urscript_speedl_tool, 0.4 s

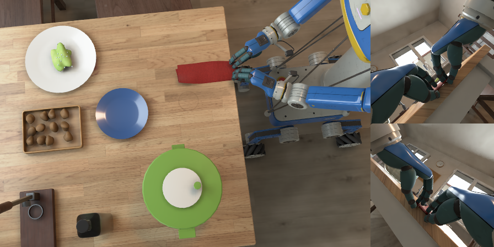R 178 1402 515, -66 64 -40, -54 -77 -34, 5, tips 15 37 126, 21 58 127, 4 57 127. L 184 1404 466, -73 64 24, 61 76 -21, 8, tips 15 -39 125, 21 -65 125, 4 -58 127. Base. Camera 2160, 0 98 21, 100 0 0

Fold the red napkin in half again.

speedl(in_tool([-0.012, 0.085, -0.043, 0.38, 0.12, 0.14]), a=5) # right
rq_move(255) # right
set_thumb([0.007, 0.059, -0.029]) # right
set_index([-0.005, -0.038, -0.018]) # right
set_middle([0.001, -0.022, -0.009]) # right
speedl(in_tool([-0.011, -0.087, -0.042, -0.40, 0.12, -0.14]), a=5) # left
rq_move(255) # left
set_thumb([0.000, -0.009, 0.000]) # left
set_index([0.000, 0.000, 0.000]) # left
set_middle([0.000, 0.000, 0.000]) # left
set_base([0.000, 0.000, 0.000])
